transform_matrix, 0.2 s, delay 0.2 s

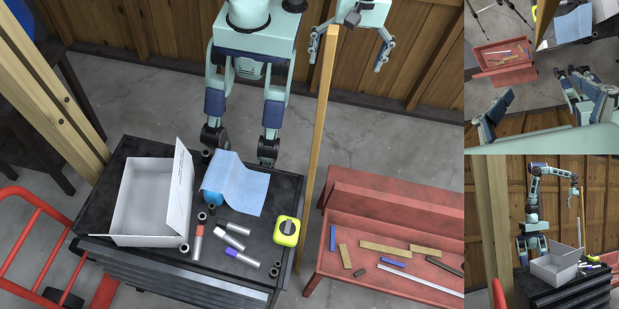R 344 308 416, 1 1 -100, 6 -100 -1, 134. Camera 1037 235 984, -54 -16 -82, -27 96 -1
matrix: 0.998 0.056 0.007 0.344 0.056 -0.998 0.008 0.308 0.008 -0.007 -1.000 0.416; gripper: 0.134

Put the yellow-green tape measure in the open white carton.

matrix: 0.951 0.306 0.038 0.358 0.304 -0.952 0.045 0.217 0.050 -0.031 -0.998 0.394; gripper: 0.128
